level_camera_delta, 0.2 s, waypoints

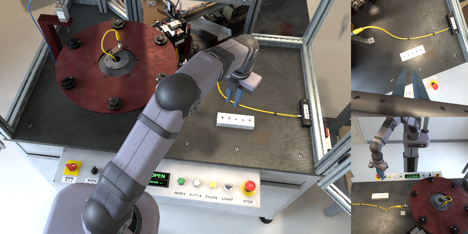R 208 874 599, 6 100 7, 80 -1 -60, 18. Camera 1907, 1 85 52, 100 -1 0

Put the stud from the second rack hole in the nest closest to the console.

R509537519502509499500
